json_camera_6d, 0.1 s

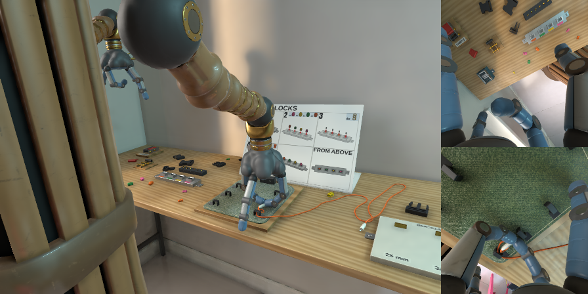R 132 172 819, 11 95 31, 82 9 -57, 0, tips 0 -8 163, 131 0 169, 0 10 163, -131 0 169. L -393 -201 1106, 8 96 27, 93 2 -36, 195, tips 0 110 179, 144 0 159, 0 -110 179, 26 0 114. Base. Camera 419, -8 -96 -27
{"right": {"position": [0.132, 0.172, 0.819], "rotation": [0.568, -0.310, 0.763, 0.816, 0.092, -0.570], "gripper": 0.000, "thumb": [0.000, -0.008, 0.163], "index": [0.131, 0.000, 0.169], "middle": [0.000, 0.010, 0.163], "ring": [-0.131, 0.000, 0.169]}, "left": {"position": [-0.393, -0.201, 1.106], "rotation": [0.355, -0.279, 0.892, 0.931, 0.024, -0.363], "gripper": 0.195, "thumb": [0.000, 0.110, 0.179], "index": [0.144, 0.000, 0.159], "middle": [0.000, -0.110, 0.179], "ring": [0.026, 0.000, 0.114]}, "base": [0.000, 0.000, 0.000]}

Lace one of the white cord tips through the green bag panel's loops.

{"right": {"position": [0.131, 0.164, 0.818], "rotation": [0.560, -0.317, 0.765, 0.821, 0.091, -0.563], "gripper": 0.000, "thumb": [0.000, -0.007, 0.162], "index": [0.131, 0.000, 0.169], "middle": [0.000, 0.005, 0.159], "ring": [-0.131, 0.000, 0.168]}, "left": {"position": [-0.393, -0.201, 1.106], "rotation": [0.355, -0.280, 0.892, 0.931, 0.024, -0.363], "gripper": 0.195, "thumb": [0.000, 0.110, 0.179], "index": [0.146, 0.000, 0.158], "middle": [0.000, -0.110, 0.179], "ring": [0.026, 0.000, 0.114]}, "base": [0.000, 0.000, 0.000]}
